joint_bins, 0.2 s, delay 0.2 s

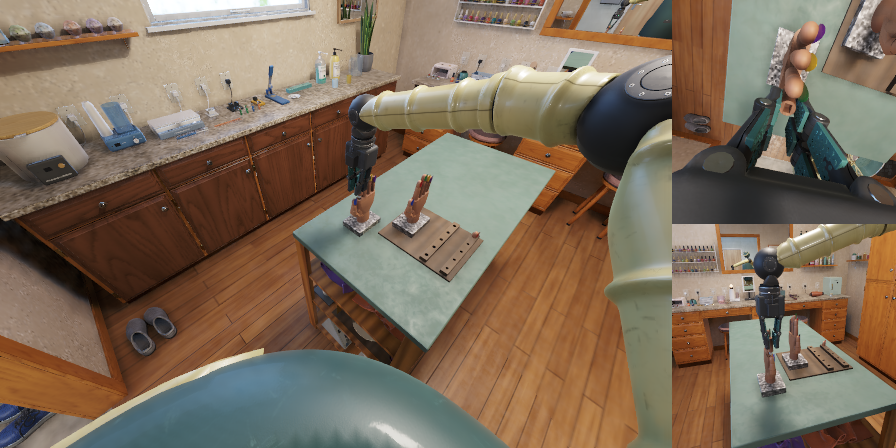R joints 116 -17 65 72 -54 -68 -97, 649 409 203, 0 3 -100, -11 -99 -3, 17. Torso joints 654. Base. Camera 112 52 684, 54 45 -72, 64 -77 0

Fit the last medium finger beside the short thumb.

127 128 127 128 128 129 128 21 128 128 128 128
